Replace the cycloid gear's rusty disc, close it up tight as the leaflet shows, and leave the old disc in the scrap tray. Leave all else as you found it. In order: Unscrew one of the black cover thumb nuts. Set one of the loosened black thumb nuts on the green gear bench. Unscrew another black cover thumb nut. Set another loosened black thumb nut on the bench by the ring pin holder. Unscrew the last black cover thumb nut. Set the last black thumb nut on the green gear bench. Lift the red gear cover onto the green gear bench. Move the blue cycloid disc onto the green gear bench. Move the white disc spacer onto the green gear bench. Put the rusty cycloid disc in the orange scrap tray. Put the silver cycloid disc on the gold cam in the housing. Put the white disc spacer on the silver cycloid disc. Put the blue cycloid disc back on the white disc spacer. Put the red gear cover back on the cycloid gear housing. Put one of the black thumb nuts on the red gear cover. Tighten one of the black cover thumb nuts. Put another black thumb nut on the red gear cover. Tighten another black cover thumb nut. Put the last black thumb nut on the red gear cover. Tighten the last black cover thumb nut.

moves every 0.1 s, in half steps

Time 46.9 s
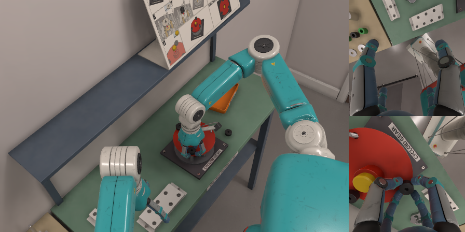C551 R502752418500600499442499419025t500481623i519500623m500519623r480500624e561684458 L468696337501600500527500596126t500573623i573500623m500427623r427500623e473655266

R501498499500488500500t500499500i496500501m500496501
R501498499500476500500i495500500m500501500r500500499
R501498499500444500500t500505498i496500498m500496498r507500497
R501498501499410501500t500511495i488500493m500488493r515500493e499498499
R501498501499396501500t500513494i484500491m500484492r519500491
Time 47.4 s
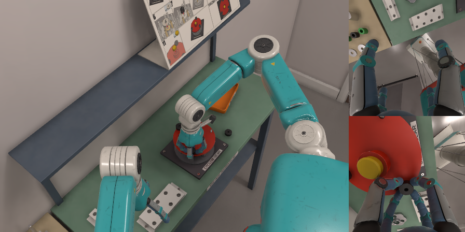C551 R502752418500600499491499400023t500482623i517500623m500518622r481500623e561684458 L468696337501600500527500596126t500573623i573500623m500427623r427500623e473655266

R501496499500394503500
R501496499500394503500t500511495r517500492
R501496499499394501500
R501496499500392500500e500496500
R501496499500392500500i485500492
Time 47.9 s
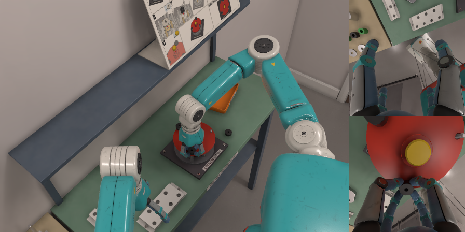C551 R502753418500600500573500432022t500482623i517500623m500517622r482500623e561684458 L468696337501600500527500596126t500573623i573500623m500427623r427500623e473655266

R501496499499394501500
R501496499499392501500t500513494i483500491m500484492r519500491
R501496499499392501500t500515493i481500489m500482491r521500489
R503496497499394501500t500513494i483500491m501484492r519500490e499496499
R503496497499392501500t500514493i481500489m501482491r521500489
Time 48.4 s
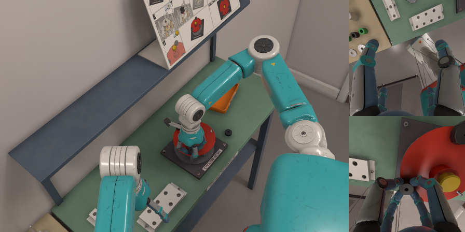C551 R502752418500600499596500526022t500482623i517500623m500517622r482500623e562684458 L468696337501600500527500596126t500573623i573500623m500427623r427500623e473655266

R503496497499392501500t500516492i479500488m501480489r523500487
R503496497499392501500m501480489
R503496497500394500500m501480489
R503496497500392500500m501480489
R503496497499392501500e499498499
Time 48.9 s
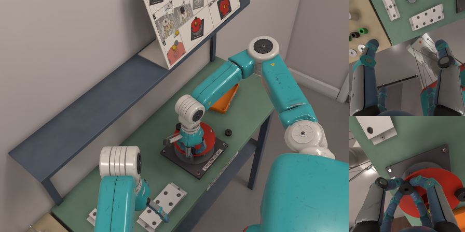C551 R502752418500600500518500598021t500483623i517500623m500517622r482500623e561685458 L468696337501600500527500596126t500573623i573500623m500427623r427500623e473655266

R504496498499392501500
R504496498499394501500
R504496498500394500500i479501488m501480489r523501487
R504496498500392500500i479501488m501480489r523501487
R504496498499392501500i479501488m502480489r523501487e503494500
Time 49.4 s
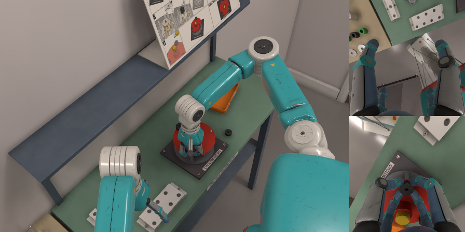C551 R502752418500600499425500567021t500483623i517500623m500517622r482500623e561685458 L468696337501600500527500596126t500573623i573500623m500427623r427500623e473655266

R504496498499392501500i479501488m502480489r523501487
R504496498500394500500i479501488m502480489r523501487
R503496500500394500500i479501488m502480489r523501487
R503496500499392501500i479501488m502480489r523501487
R503496500499400501500t500513493i482501490m502483491r520501489
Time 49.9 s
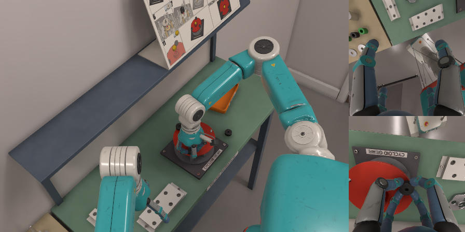C551 R502752418500600499404500472021t500483623i517500623m500517622r482500623e562685458 L468696336501600500527500596126t500573623i573500623m500427623r427500623e473655266

R503496500500438500500t500511495i486501493m502486494r517501492
Ri486501493m502486494r517501492
Ri486501493m502486494r517501492
R503496500500500500500i485501493m502486493r517501491
Ri485501493m503486493r517501491
Rt500509496i489501495m502489495r513501494
R503496500500502500500t500503499i496500499m501496499r505500499
R503496500500506500500t500499500i501500500m500501500r499500500
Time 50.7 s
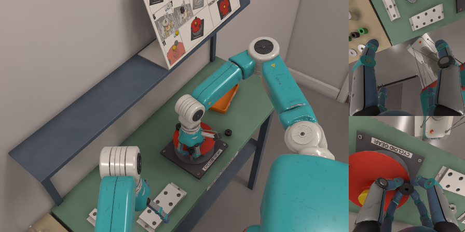C551 R502752418500600499410500456022t500482623i517500623m500518623r482500623e562686458 L468696336501600500527500596126t500573623i573500623m500427623r427500623e473655266

R503496500500516500500t500498500i502500500m500502500r498500500e499494499
R503498500500532500500t500497499i503500499m500503499r497500499
R501498499500562500500t500496500i503500500m500503500r497500500
R501498499500590500500t500497500i503500500m500503500r497500500
R500498500501604499500
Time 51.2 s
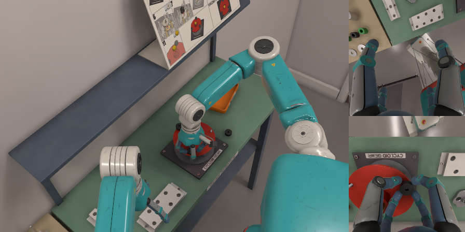C551 R502752418500600499400500501031t500478623i521500623m500522623r478500623e562685458 L468696336501600500527500596126t500573623i573500623m500427623r427500623e473655266

R501498501501606499500t500499500i502500500e499494499
R503496500501606499500
R501496499500606500500
R501498499500606500500i501500500
R503498500501606499500
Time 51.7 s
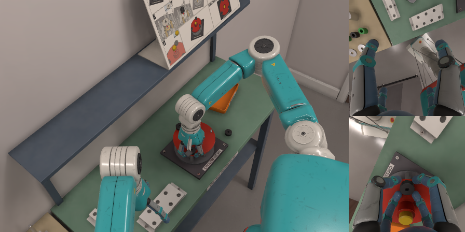C551 R502752418500600499448501585033t500477623i523500623m500523623r476500623e562684458 L468696336501600500527500596126t500573623i573500623m500427623r427500623e473655266

R501498499501606499500
R501498499501606499500m500501500
R501498501501606499500e500494500
R501498501500606500500
R501498499501606501500
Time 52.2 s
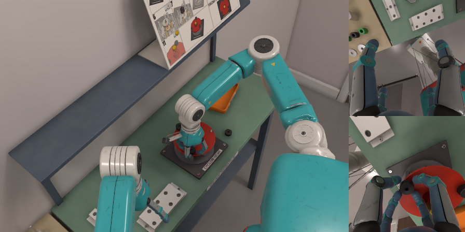C551 R502752418500600499545501589034t500477623i524500623m500524623r476500623e562684458 L468696336501600500527500596126t500573623i573500623m500427623r427500623e473655266

R501498499501606499500
R501496499501606499500
R503498500501606499500e499496499
R503498500500606500500
R500496500500606500500
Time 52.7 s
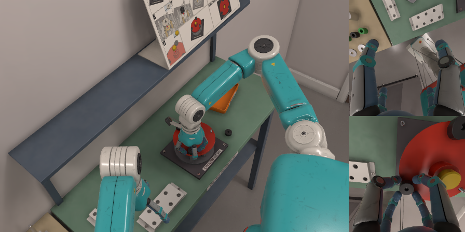C551 R502752418500600499600500510034t500477623i524500623m500524623r476500623e562684458 L468696336501600500527500596126t500573623i573500623m500427623r427500623e473655266

R500498500501606499500
R501498499501606499500
R501498499501606499500e500494500
R503498500501606499500
R501496501501606499500
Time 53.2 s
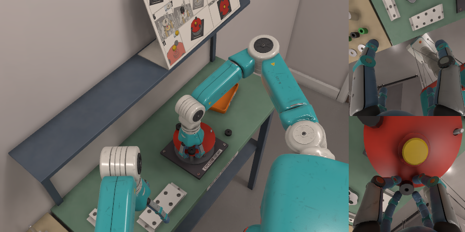C551 R502753418500600499561499421034t500477623i524500623m500524623r476500623e561684458 L468696336501600500527500596126t500573623i573500623m500427623r427500623e473655266

R501498501500608500500
R503498500500606500500
R501498499501606499500
R501498499501606499500e494496498
R501498499501600499500
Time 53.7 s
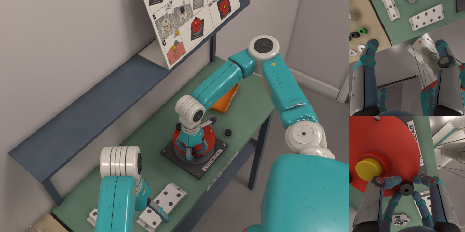C551 R502753418500600499465500406034t500477623i524500623m500524623r476500623e561684458 L468696336501600500527500596126t500573623i573500623m500427623r427500623e473655266

R501496501500562500500
R501498501500520500500
R501498499500504500500
R501498499
hold
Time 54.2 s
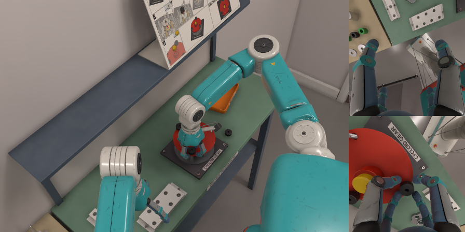C551 R502753418500600499441500420034t500477623i524500623m500524623r476500623e561683458 L468696336501600500527500596126t500573623i573500623m500427623r427500623e473655266

hold
hold
hold
R503500500
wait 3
Rt500505500i495500500m500496500r505500500
R500496500500498500500
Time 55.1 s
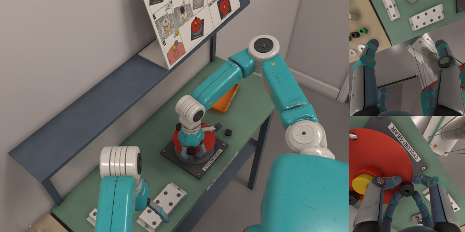C551 R502753418500600499441500420033t500477623i523500623m500524623r477500623e561683458 L468696336501600500527500596126t500573623i573500623m500427623r427500623e473655266

R500498500500496500500t500505500i495500500m500496500r505500500
R501498499500494500500t500505500i495500500m500495500r506500500
R503498500500488500500t500503500i497500500r506500500
R503498500500476500500t500501500i498500499m500499500r502500499
R503498500499444501500t500506496i490500495m500491495r511500494
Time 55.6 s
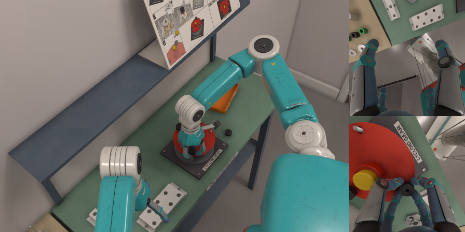C551 R502753418500600499455500411024t500482624i519500624m500520624r481500624e561684458 L468696336501600500527500596126t500573623i573500623m500427623r427500623e473655266

R501498499499410501500t500512493i481500490m500482490r519500489
R501498499499396501500t500516491i477500487m500477487r524500486
R503496500500394503500m500479488e497498497
R503496500500394503500m500479489
R503496500500392500500i479500488
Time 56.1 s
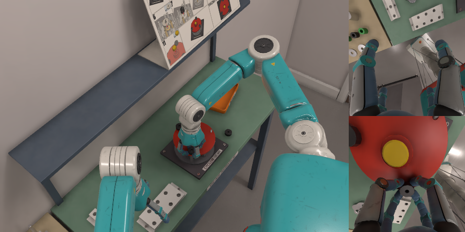C551 R502753418500600499549499413021t500483622i517500623m500518622r482500623e562684458 L468696336501600500527500596126t500573623i573500623m500427623r427500623e473655266

R503496500500392500500
R503496500499392501500
R504496498499392501500e503492500
R504496498499392501500
R503496500500394500500
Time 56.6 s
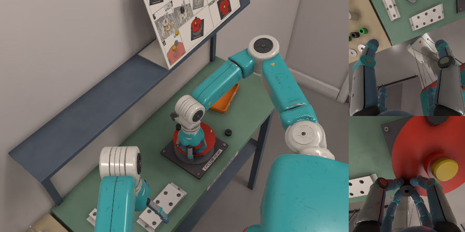C551 R502753418500600499600500497021t500483622i517500622m500518622r482500623e561684458 L468696336501600500527500596126t500573623i573500623m500427623r427500623e473655266

R504496501500394500500
R504496501499392501500
R504496501499394501500
R504496501499394501500
R504496501500392503500e503496500
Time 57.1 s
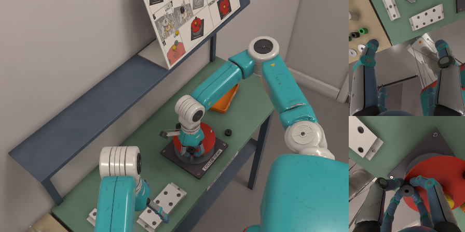C551 R502753418500600499564501577021t500483622i517500622m500518622r482500623e561685458 L468696336501600500527500596126t500573623i573500623m500427623r427500623e473655266

R504496501500392503500
R504496501500392500500
R504496501500394500500
R503496503500394500500
R503496503499392501500e499498499
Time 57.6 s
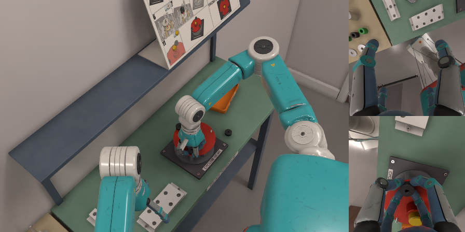C551 R502753418500600499458501591021t500483622i517500623m500518622r483500623e562685458 L468696336501600500527500596126t500573623i573500623m500427623r427500623e473655266

R503496503499392501500
R503496503500392503500
R501496501501394501500
R501496501500394500500
R501496501500394500500e499496499
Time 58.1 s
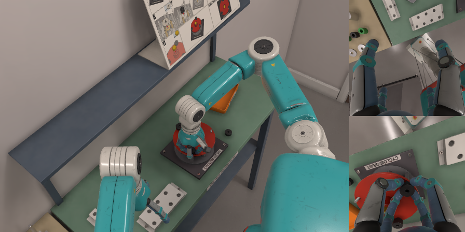C551 R502753418500600499402500522021t500483622i517500623m500518622r483500623e562685458 L468696336501600500527500596126t500573623i573500623m500427623r427500623e472655266

R501496501499392501500t500512494i482499490m499483491r520499489
R501496501499400501500t500511495i484499492m499485493r518499491
R501496501500438500500t500510496i485499493m499486494r517499492
Rt500510495m499486493
Rt500512494i482499491m499483491r519499490
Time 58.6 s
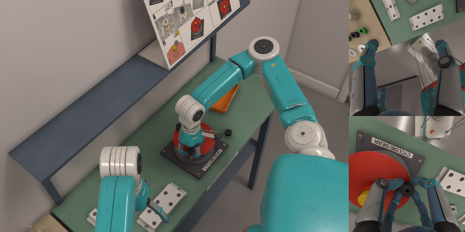C551 R502753418500600499411500455022t500483623i518500623m500519623r482500623e562685458 L468696336501600500527500596126t500573623i573500623m500427623r427500623e473655266

Ri482499491r519499490
Rt500509496i486499494m499487494r514499493
Rt500503499i495500498m500496498r505500498
R503496500500504500500t500499500i501500500m500501500r499500500
R503496500500516500500t500498500i502500500m500502500r498500500
R500498500500532500500t500497500i503500500m500503500r497500500
R500498500500560500500t500496500i504500500m500503500r496500500
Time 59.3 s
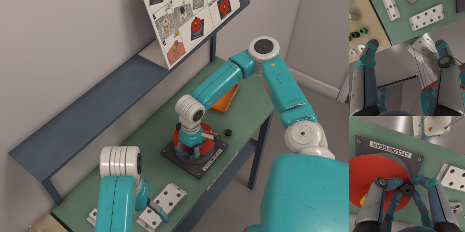C551 R502753418500600499406500467027t500481623i520500623m500521623r480500623e562685458 L468696336501600500527500596126t500573623i573500623m500427623r427500623e473655266

R501496499500586500500
R503496500500596500500m500501500r497500500e503494500
R503498500501598499500t500498500
R501498499501598499500
R501498499501598499500
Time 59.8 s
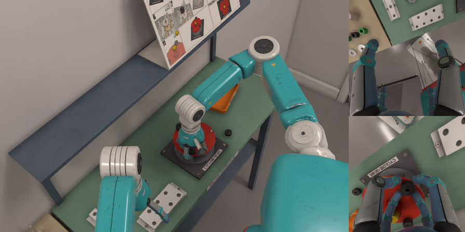C551 R502753418500600499414501552033t500477623i523500623m500523623r476500623e562685458 L468696336501600500527500596126t500573623i573500623m500427623r427500623e473655266

R501496499500598500500m500501500
R501496499500598500500e499496499
R503496500501598499500
R500498500501598499500
R500498500500598500500
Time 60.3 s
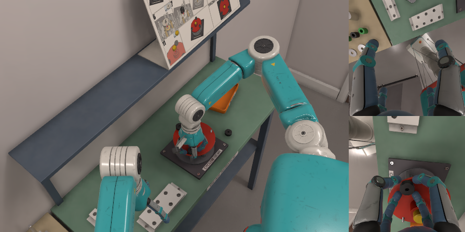C551 R502753418500600499491501600034t500476623i523500623m500524623r476500623e561685458 L468696336501600500527500596126t500573623i573500623m500427623r427500623e472655266

R501496499500598500500
R503496500501598499500e497494497
R503498500501598499500
R501496499501598501500
R501496499500596500500
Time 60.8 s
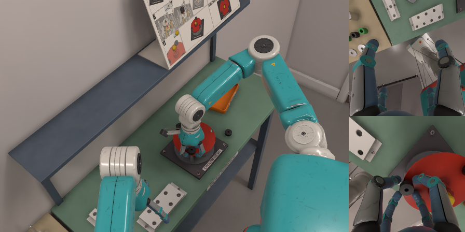C551 R502752418500600499575501566034t500476623i523500623m500524623r476500623e562684458 L468696336501600500527500596126t500573623i573500623m500427623r427500623e473655266

R501498501501598499500
R501498501501592499500
R501496499500556500500
R501496499500520500500
hold
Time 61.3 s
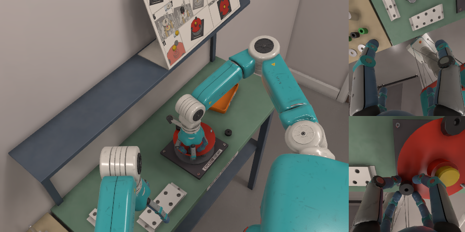C551 R502752418500600499600500510034t500476623i523500623m500524623r476500623e562684458 L468696336501600500527500596126t500573623i573500623m500427623r427500623e473655266

hold
R501498499500498500500t500504500i495500500m500496500r505500500
Rt500505500i494500500
R503498500500496500500t500505500m500496500r506500500
R503498500500494500500t500505500i494500500m500495500r506500500
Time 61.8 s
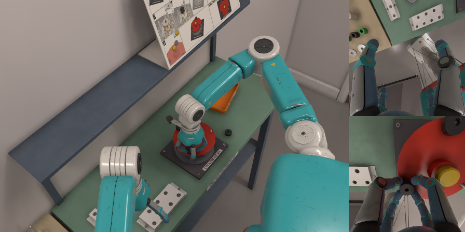C551 R502752418500600499599500511027t500480623i520500624m500521623r480500624e562684458 L468696336501600500527500596126t500573623i573500623m500427623r427500623e473655266

R503498500500488500500t500500499i499500499r501500499
R503498500500476500500t500500499m500498500r501500499e499494499
R503498500500446500500t500508497i489500495m500492496r511500495
R500496500499418501500t500515494i481500491m500485492r519500491
R501496499499404501500t500518491i475500487m500479488r525500487
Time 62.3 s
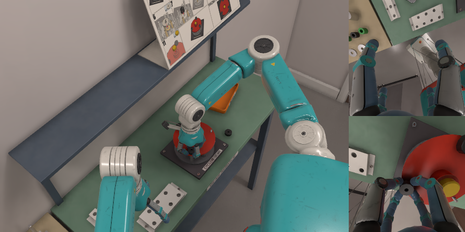C551 R502752418500600499587500549022t500482623i518500623m500518622r482500623e561684458 L468696336501600500527500596126t500573623i573500623m500427623r427500623e473655266

R501496499499400501500
R503496500499400501500i477500487
R503496500499400501500e499498499
R503496500501400501500
R503496500500400503500
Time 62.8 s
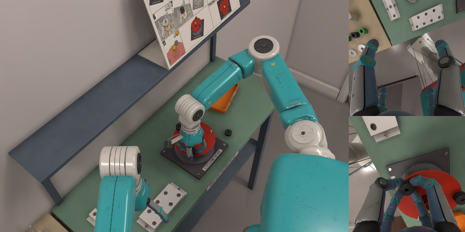C551 R502752418500600500511500599021t500482623i517500623m500517622r483500623e561684458 L468696336501600500527500596126t500573623i573500623m500427623r427500623e473655266

R503496500499400501500
R503496500500402500500
R503496500500402500500e499496499
R503496500499400501500
R503496500499400501500
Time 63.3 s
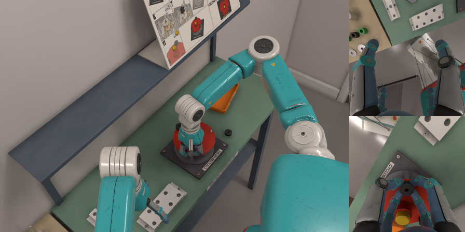C551 R502752418500600499426500567021t500482623i517500623m500517622r483500623e562684458 L468696336501600500527500596126t500573623i573500623m500427623r427500623e473655266

R503496500500402500500
R503496500500400500500
R503496500499400501500e499498499
R503496500499402501500
R501496501500408503500
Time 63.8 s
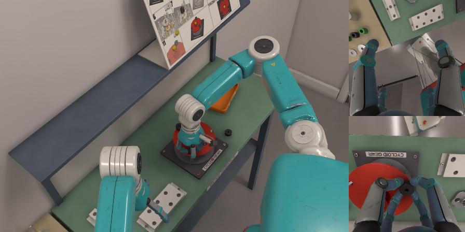C551 R502752418500600499402500479021t500483623i517500623m500517622r483500623e562685458 L468696337501600500527500596126t500573623i573500623m500427623r427500623e473655266

R503496500500442500500
R503494500
R501492501500498500500
R503492500
R501494499
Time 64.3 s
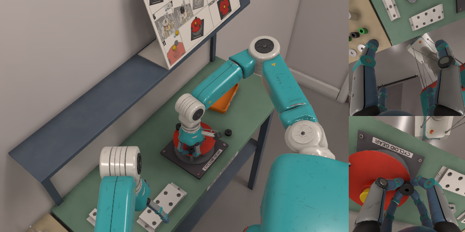C551 R502751418500600499411500455021t500483623i517500623m500517622r483500623e562685458 L468696336501600500527500596126t500573623i573500623m500427623r427500623e473655266

hold
hold
R503488500i477499488r523499487
R500482500500504500500i477499488r523499487
R491480495500526500500i477499488r523499487
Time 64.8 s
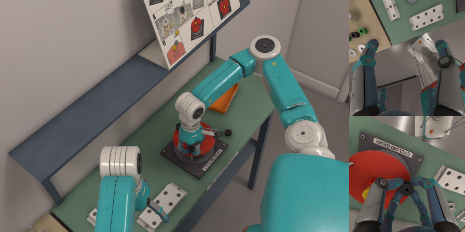C551 R502750418500600499410500456021t500482623i517500623m500517622r483500623e562684458 L468696336501600500527500596126t500573623i573500623m500427623r427500623e473655266

R480482490500554500500i477499487r523499487
R469492486501578499500i477499487r523499487e467498492
R462504483501594499500i477499487r523499487
R461510484500600500500i477499487r523499487
R464512487501602501500i477498487r523498487
